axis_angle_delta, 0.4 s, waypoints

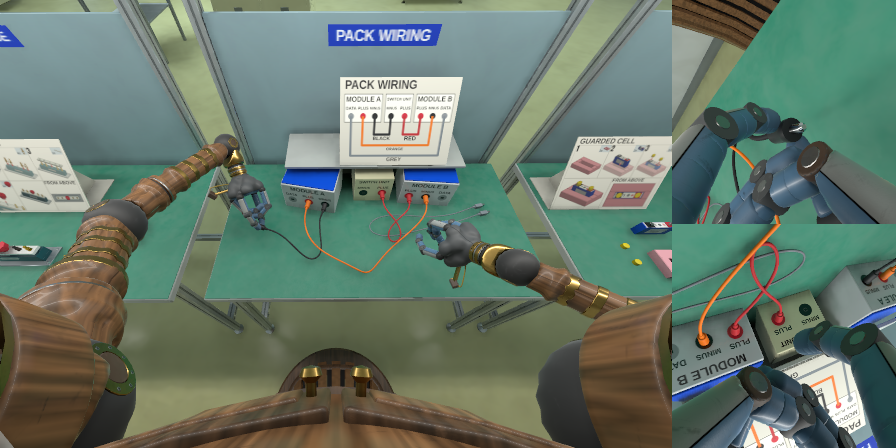R 534 -293 190, 70 39 -60, 37 51 77, 0, tips 0 35 115, 25 0 179, 0 -8 140, -25 0 179. L 612 276 125, -65 -33 -68, -17 94 -29, 0, tips 0 -35 115, 19 1 181, 0 8 140, -16 1 180. Base. Head 0 56. Camera 107 -1 878, 56 0 -83, 0 -100 0

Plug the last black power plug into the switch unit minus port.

right position: -0.3 10.1 -0.7; rotation: -0.31 -0.60 0.74 7.7; thumb: 0.0 -0.1 0.6; index: 0.0 0.0 0.0; middle: 0.0 -0.8 -1.3; ring: 0.0 0.0 0.0
left position: -1.5 0.6 0.2; rotation: 0.35 0.94 0.01 7.1; thumb: 0.0 0.0 0.7; index: -0.8 0.1 -0.4; middle: 0.0 0.9 -1.3; ring: 0.8 0.0 -0.4
base: 0.0 0.0 0.0
